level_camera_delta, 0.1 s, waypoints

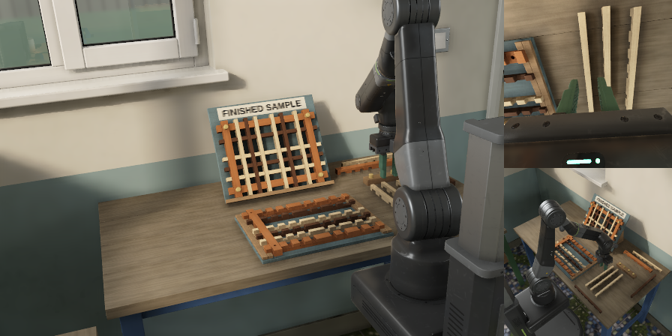R 369 587 1401, 0 100 0, 96 0 26, 28. Base. Camera 1481, -2 36 93, 100 6 0

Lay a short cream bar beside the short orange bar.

R499513500 B500500500
